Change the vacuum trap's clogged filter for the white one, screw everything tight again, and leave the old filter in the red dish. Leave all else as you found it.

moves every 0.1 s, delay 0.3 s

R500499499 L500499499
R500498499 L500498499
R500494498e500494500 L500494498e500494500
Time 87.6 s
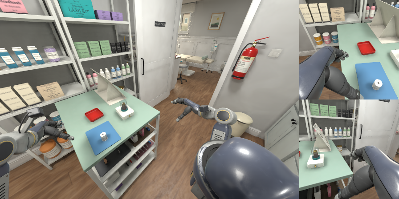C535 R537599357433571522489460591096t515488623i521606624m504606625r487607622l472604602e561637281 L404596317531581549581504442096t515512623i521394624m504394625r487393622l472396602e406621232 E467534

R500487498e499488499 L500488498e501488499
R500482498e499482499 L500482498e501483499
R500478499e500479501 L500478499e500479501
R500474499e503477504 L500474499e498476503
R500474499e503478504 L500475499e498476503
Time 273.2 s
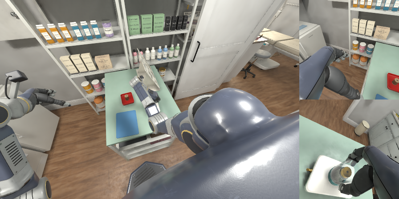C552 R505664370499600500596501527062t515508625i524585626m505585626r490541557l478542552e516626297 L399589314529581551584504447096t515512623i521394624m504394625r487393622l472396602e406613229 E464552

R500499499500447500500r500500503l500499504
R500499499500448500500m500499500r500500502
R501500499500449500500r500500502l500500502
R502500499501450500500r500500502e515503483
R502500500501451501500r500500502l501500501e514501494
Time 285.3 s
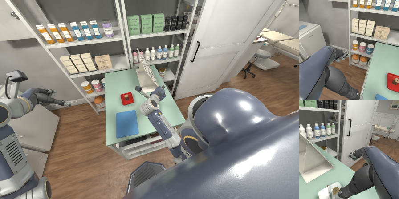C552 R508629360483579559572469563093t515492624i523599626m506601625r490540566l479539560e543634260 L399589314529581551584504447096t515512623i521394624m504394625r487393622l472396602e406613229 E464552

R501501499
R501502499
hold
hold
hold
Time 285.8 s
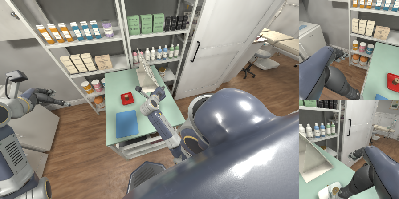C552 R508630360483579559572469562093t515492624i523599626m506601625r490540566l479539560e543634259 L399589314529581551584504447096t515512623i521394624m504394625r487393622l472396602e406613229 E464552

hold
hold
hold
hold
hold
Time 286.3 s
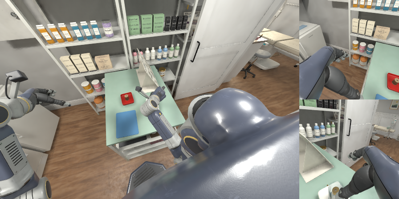C552 R508630360483579559572469562093t515492624i523599626m506601625r490540566l479539560e543634259 L399589314529581551584504447096t515512623i521394624m504394625r487393622l472396602e406613229 E464552

hold
hold
hold
hold
hold
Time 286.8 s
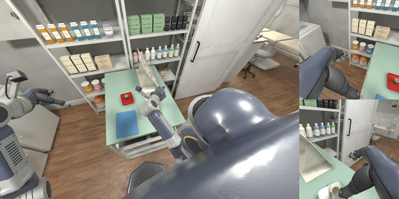C552 R508630360483579559572469562093t515492624i523599626m506601625r490540566l479539560e543634259 L399589314529581551584504447096t515512623i521394624m504394625r487393622l472396602e406613229 E464552

done
